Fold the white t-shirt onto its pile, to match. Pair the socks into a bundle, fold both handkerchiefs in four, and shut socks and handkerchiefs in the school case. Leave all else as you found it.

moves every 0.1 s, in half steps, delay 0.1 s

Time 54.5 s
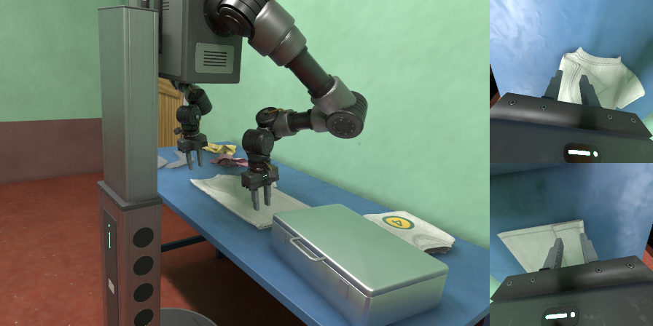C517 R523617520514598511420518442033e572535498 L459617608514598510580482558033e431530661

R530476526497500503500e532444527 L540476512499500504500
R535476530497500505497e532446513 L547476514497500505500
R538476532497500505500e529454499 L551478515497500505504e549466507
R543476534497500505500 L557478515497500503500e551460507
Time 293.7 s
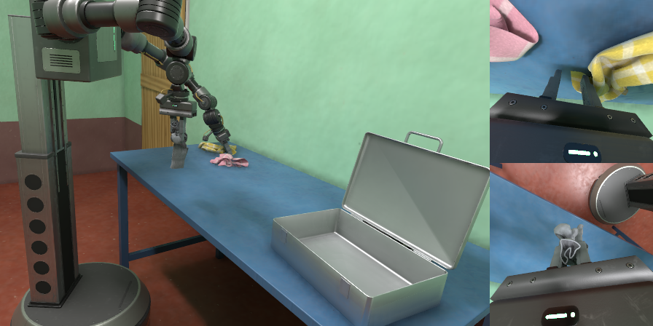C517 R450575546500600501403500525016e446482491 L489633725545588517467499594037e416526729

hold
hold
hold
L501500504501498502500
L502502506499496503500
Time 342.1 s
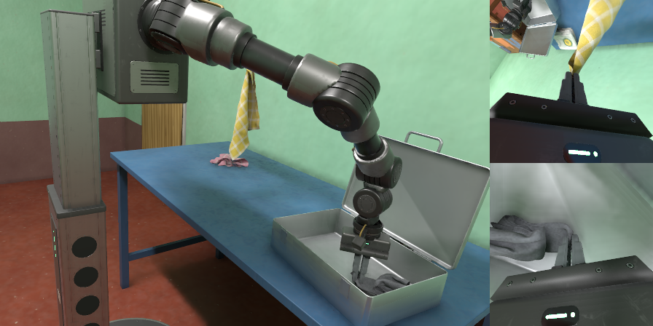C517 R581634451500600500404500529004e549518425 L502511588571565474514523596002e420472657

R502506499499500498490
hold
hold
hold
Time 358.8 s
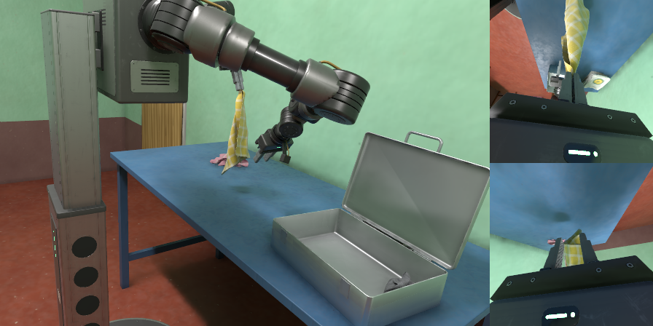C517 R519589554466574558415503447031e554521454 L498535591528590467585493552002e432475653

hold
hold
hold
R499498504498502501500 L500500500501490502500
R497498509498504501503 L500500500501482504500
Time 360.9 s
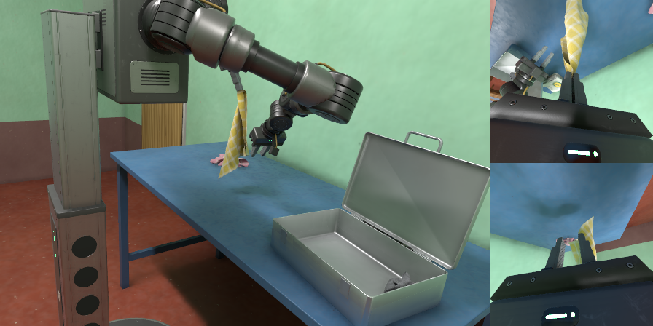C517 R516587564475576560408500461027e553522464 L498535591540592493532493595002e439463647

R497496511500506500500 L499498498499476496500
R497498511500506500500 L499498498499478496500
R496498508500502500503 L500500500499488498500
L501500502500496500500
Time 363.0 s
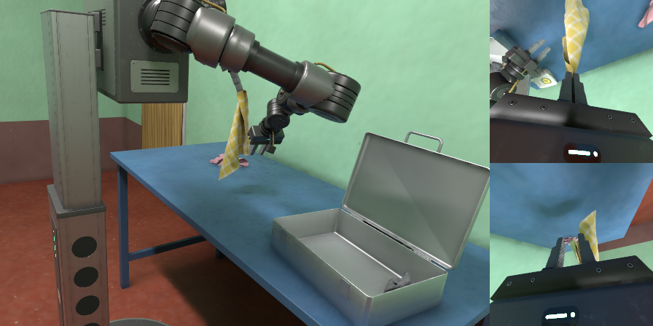C517 R515587567476576561407500464026e553523466 L498535591542591500516493598002e441457643

R495510516515500506500
R496506518515500506500
R493508517514500504500
R493508517512502504503
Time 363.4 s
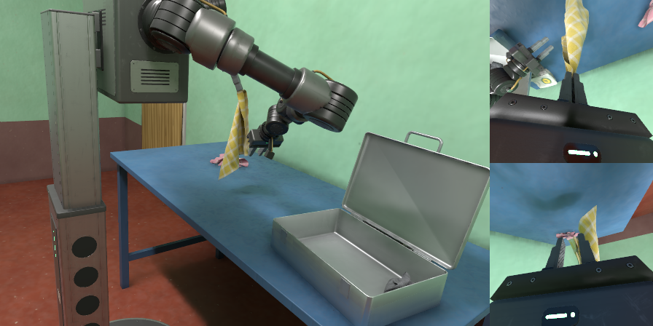C517 R514588570473568568407500464026e550529464 L498535591542591500516493598002e441457643

R495506516509502503500
R495506516509500501500
R495504516507500502500
R492504515505500503495
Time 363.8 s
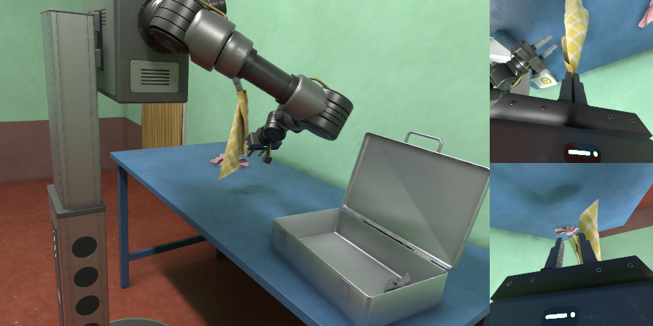C517 R513590574473563572407501464029e549533464 L498535591542591500516493598002e441457643

R494504515
R494504515500500500500
R494502515e500496519
R494502515
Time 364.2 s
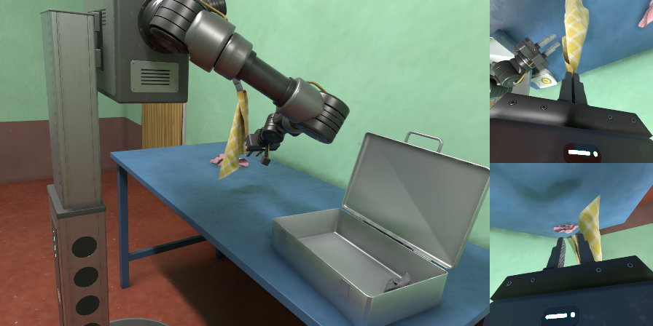C517 R512591577472562574407500464024e548535466 L498535591542591500516493598002e441457643

R494502515
R494504513
R493502511500500500503
R495502510
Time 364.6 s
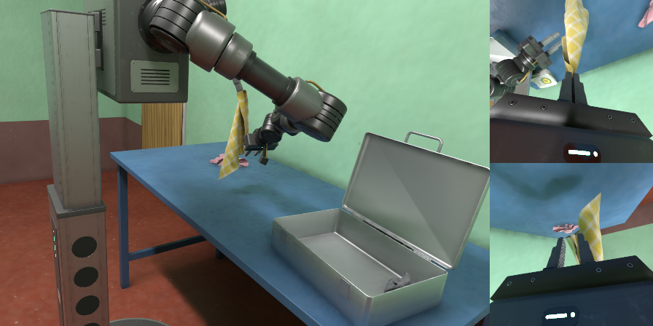C517 R511591580472562574407500464024e547535471 L498535591542591500516493598002e441457643

hold
R499500503500500500496
hold
hold
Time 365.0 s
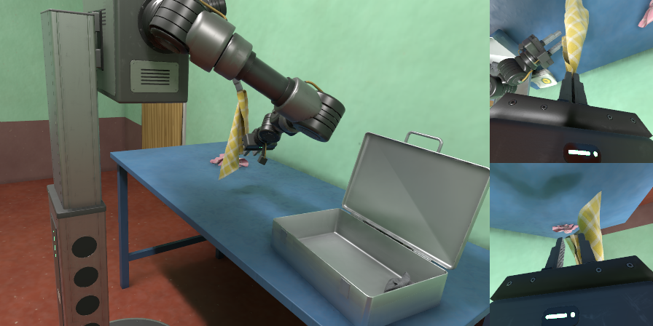C517 R510592581472562573407500464025e547535471 L498535591542591500516493598002e441457643

hold
hold
R499500498500500500497
R499498498500500500492
hold
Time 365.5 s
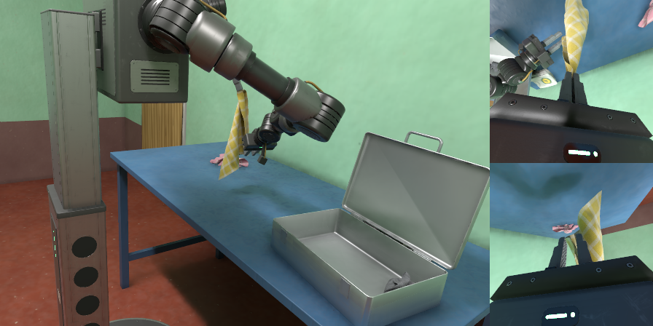C517 R510592581472562573407500464019e547535471 L498535591542591500516493598002e441457643

hold
R500500500500500500495
hold
hold
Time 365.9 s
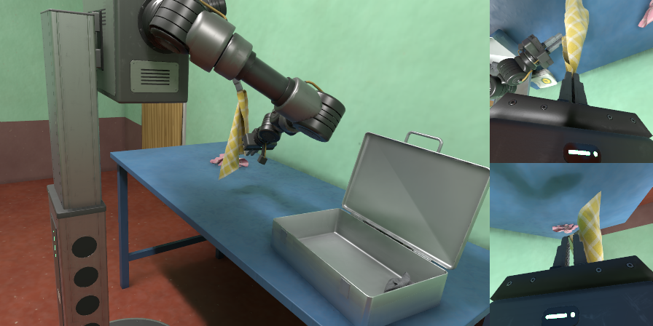C517 R510592581472562573407500464008e547535471 L498535591542591500516493598002e441457643

R499500498
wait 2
R500500500500500500503
R500500500500500500503
R500500500500500500495
hold
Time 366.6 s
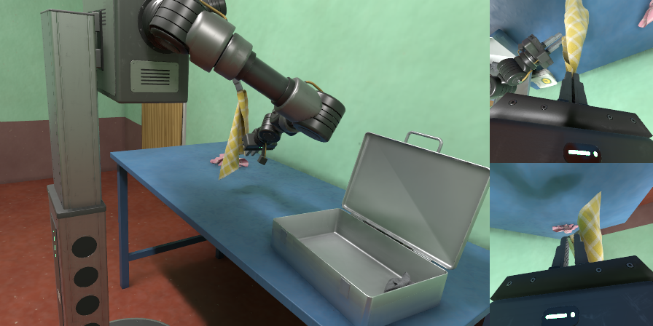C517 R510592581472562573407500464011e547535471 L498535591542591500516493598002e441457643

R500500500500500500495
hold
hold
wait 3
R506494487494498496500 L497506497503504501500
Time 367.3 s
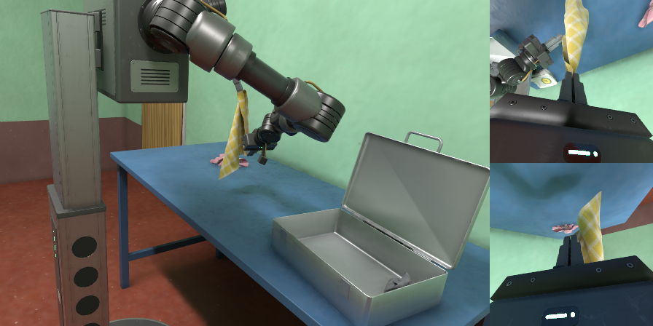C517 R510592581472562573407500464001e547535471 L498535591542591500516493598002e441457643

R512490473491498492500 L494512494504508505500
R515488468489498491500 L493512492506510506500
R515490468488498489500 L494512494506510506500
R515488468488496489500 L494512494506510506500
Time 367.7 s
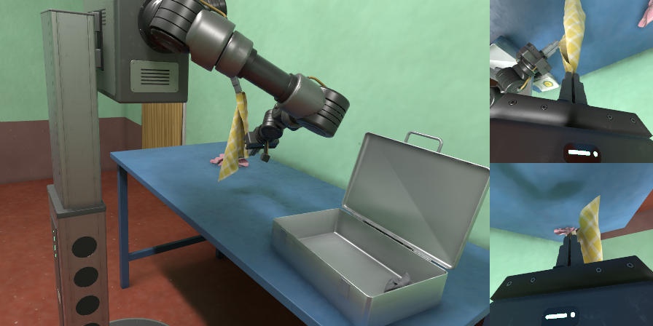C517 R513590576474568569407503463001e550529469 L497537590539592501522490597002e444458641

R513488468486496490500 L492514494504510507500
R511486471487496492500 L492514494504510505500
R511484471489496491500 L492512494506512504500
R511484471488496489500 L494512494506512506500e511490488
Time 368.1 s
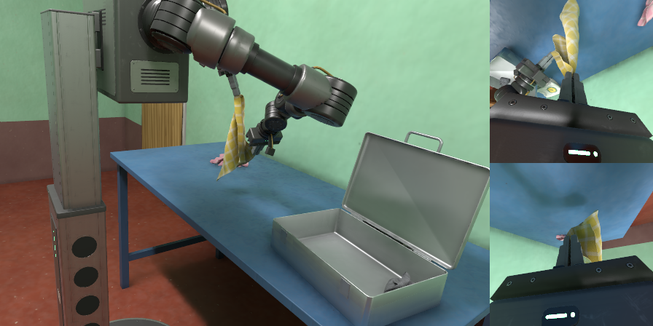C517 R515587569478575562409506460001e553523468 L495540589535594501530488595002e446459640

R509486470486498490500e513460508 L494512494504510507500e510484484
R509484470487498492500 L494512494504510507500e508486487
R510484472487496492500 L493512492504512505500e510490486
R508484472487496492500 L492512494504510505500e511494488
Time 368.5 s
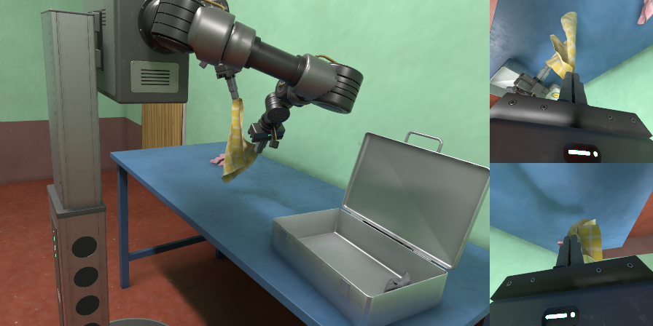C517 R517584563482582554410508458001e555515470 L494543587531595502538486591002e449456637

R506482473489496491500 L492512496504510507500
R506482473489496491500 L494514494504512507500
R506482475487498492500 L493514492504512505500
R504482473487498492500 L494512494504510505500
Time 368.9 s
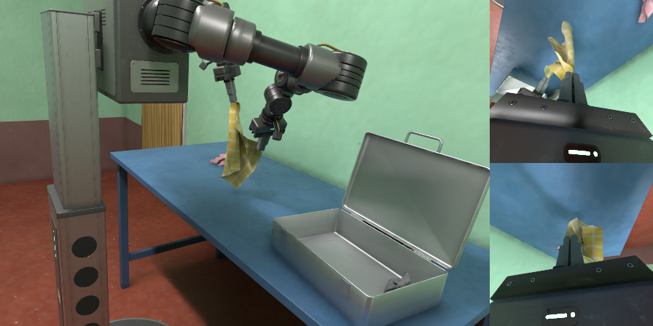C517 R519580557486587547412510454001e557508471 L492546586527596502546485587002e451456635

R503482476487496492500 L492512494504510507500
R503480476487496492500 L492514494504512507500
R503478476487496492500 L494514494504512505500
R502478474489496493500 L494512494504510505500
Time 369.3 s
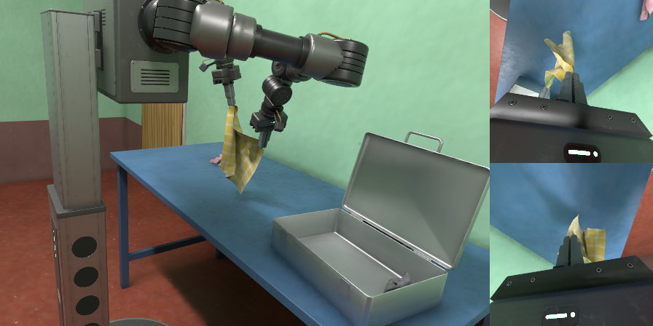C517 R520576552490592539413511452001e557502474 L491549585523597503553485583002e453457634

R502478474489498493500 L494512494504510507500
R500476475487498492500 L494512494504512507500
R500476475487496492500 L494512494503512508500
R499476477487496494500e496446520 L492512494502510506500e507504496
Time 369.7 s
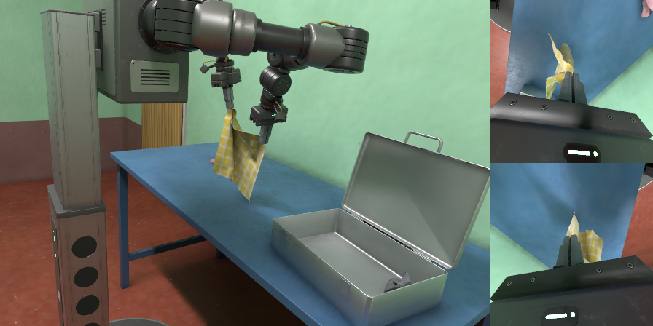C517 R520571547495595531415512449001e558495476 L490551584519598504560485578002e456459632

R499474477487498494500e493434523 L492514494502510506500
R496472476487498494500e491438524 L492512494504512505500
R496472476487496494500e489440523 L494512494504512507500
R496472476487496494500e488436521 L494512494503512508500
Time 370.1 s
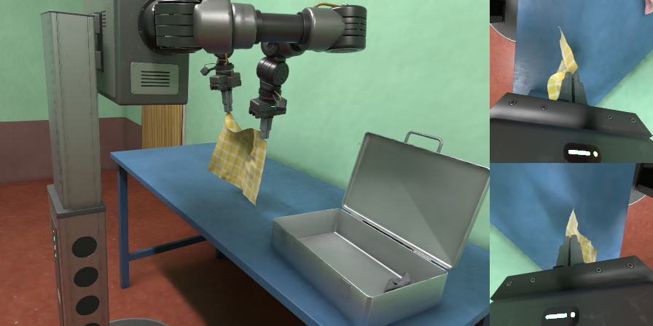C517 R520566542499598522416511447001e557483480 L488554583515599505567486573002e458460630

R494474477487498494500e484434522 L494514494503512508500
R495470478489498493500e478434524 L494512496502510506500
R493472479489498493500e480444521 L492512494502510506500
R496482487492498496500 L494506496
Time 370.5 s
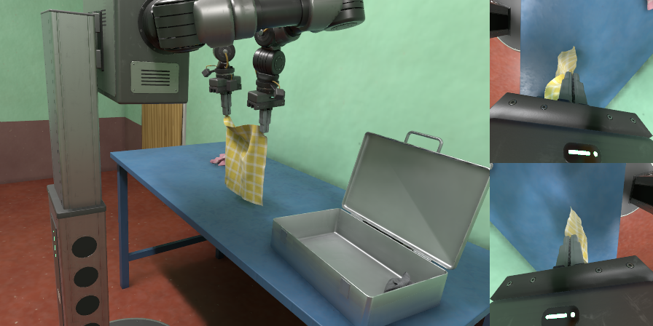C517 R519560537504599514418511444001e553469485 L487557581510599506574489567002e461462628

hold
hold
hold
hold
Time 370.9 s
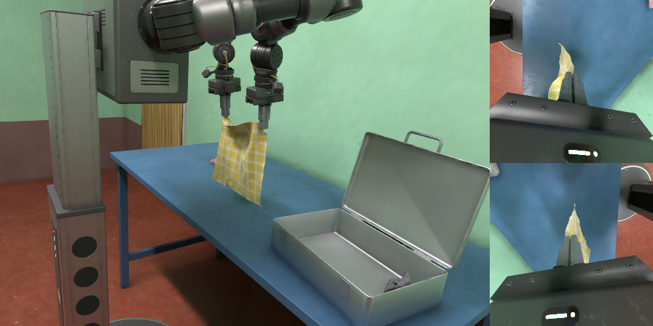C517 R519558535506599510418511443001e552465486 L486558581509599506576490565002e462462628

hold
hold
hold
hold
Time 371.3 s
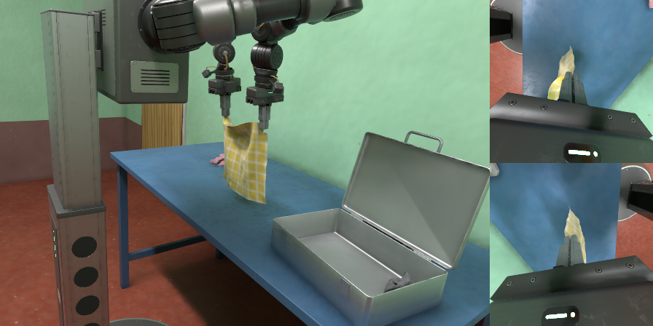C517 R519558535505599510418511443001e552465486 L486558581509599506576490565002e462462628

hold
hold
hold
hold
